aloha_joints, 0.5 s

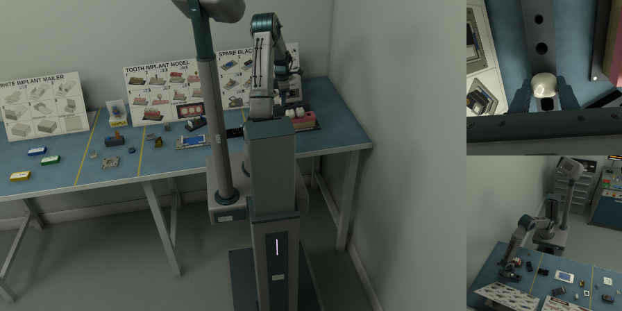R joints 13 39 -8 100 7 41 -115, 559 -173 78, 0 0 -100, -100 -1 0, 36. Torso joints 579. Base. Camera -993 124 1032, 78 -1 -63, -9 -99 -10
[0.231, 0.688, -0.137, 1.741, 0.125, 0.720, -2.016, 0.33, 0.579, 0.000, 0.000, 0.000]

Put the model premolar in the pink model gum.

[0.237, 0.583, -0.143, 1.722, 0.100, 0.842, -2.007, 0.24, 0.579, 0.000, 0.000, 0.000]
